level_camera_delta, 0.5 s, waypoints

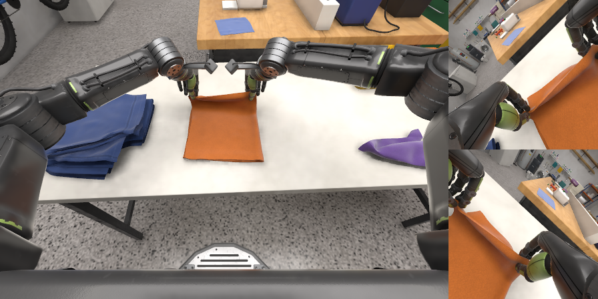R 90 428 528, 0 100 3, -15 -3 99, 3, tips 16 35 124, 21 54 126, 4 53 126, -13 48 122, -28 49 109. L -106 428 530, 0 100 4, -13 3 -99, 0, tips 15 -39 124, 22 -52 126, 4 -56 124, -13 -49 122, -28 -51 109. Base. Head 0 55. Camera 504, 0 82 57, 100 0 0

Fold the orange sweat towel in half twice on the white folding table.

R497516519497501500497t501515495i499491497m500494497r500499500l500501500 L499515520498500500499t501488496i499508497m500502500r500499500l500500500
